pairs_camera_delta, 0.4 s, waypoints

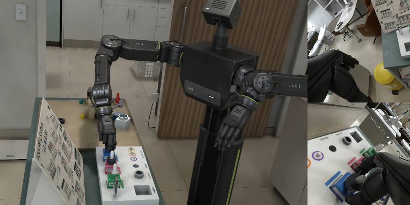R -172 163 1454, -12 91 40, 38 42 -83, 45, tips 13 10 104, 20 68 106, 5 68 105, -8 35 55, -18 33 50. L 229 118 1183, -11 91 39, 69 -21 69, 81, tips 13 10 103, 18 -89 104, 3 -90 105, -11 -90 102, -24 -88 86. Base. Camera 836, 11 -91 -39

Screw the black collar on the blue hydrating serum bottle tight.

R: position x=+0 y=+0 z=+0 rotation rx=+5.2 ry=-45.2 rz=-20.5 grip=-8 thumb thumb_x=+0 thumb_y=+6 thumb_z=+0 index index_x=+0 index_y=-5 index_z=+0 middle middle_x=+0 middle_y=-5 middle_z=+0 ring ring_x=+0 ring_y=+0 ring_z=+0 little little_x=+0 little_y=+0 little_z=+0 | L: position x=+0 y=+0 z=+0 | base forward=+0 left=+0 turn_left=+0.0
